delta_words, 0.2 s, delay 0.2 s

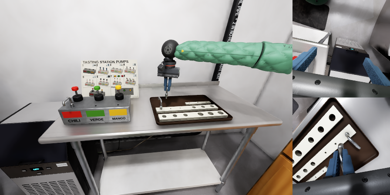R 121 258 607, 1 100 -3, -92 2 40, 9. L -555 143 278, 0 100 0, -99 0 -10, 110. Base. Head -6 27. Camera 1344, 0 46 89, 100 0 0

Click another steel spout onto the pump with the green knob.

R left 46 up 23 near 12 cw 17 close 9 L right 0 B500500500 E501500
